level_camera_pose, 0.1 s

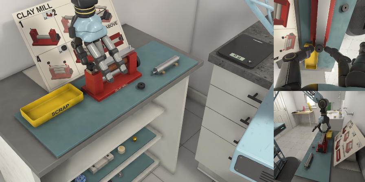R -149 586 864, 0 100 0, 75 0 -66, 31, tips 0 -29 175, 30 124 157, 0 26 178, -30 125 157. Camera 736, 1 63 77, 100 -1 0
R463647466500600500575500434031t500500500i500500500m500500500r500500500

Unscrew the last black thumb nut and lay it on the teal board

R463646466500600500574500433024t500504500m500495500r500500501
